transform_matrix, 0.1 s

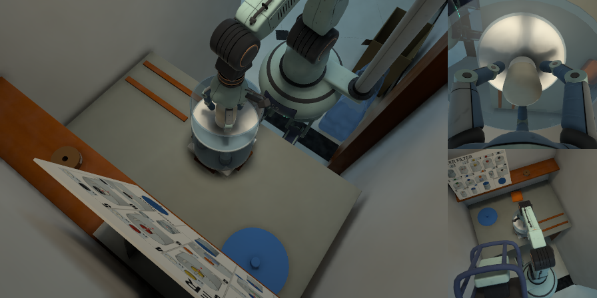R 346 -38 206, 0 0 -100, 94 -34 0, 67, tips 0 -41 146, 36 20 146, -36 21 146. Base. Camera 713 192 916, -36 -22 -91, -62 79 6
matrix: 0.338 0.941 0.003 0.346 0.941 -0.338 -0.003 -0.038 -0.002 0.004 -1.000 0.206; gripper: 0.067; thumb: 0.000 -0.041 0.146; index: 0.036 0.020 0.146; middle: -0.036 0.021 0.146
base: 0.000 0.000 0.000

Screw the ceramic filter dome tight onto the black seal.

matrix: -0.135 0.991 0.004 0.346 0.991 0.135 -0.001 -0.038 -0.002 0.004 -1.000 0.206; thumb: 0.000 -0.042 0.146
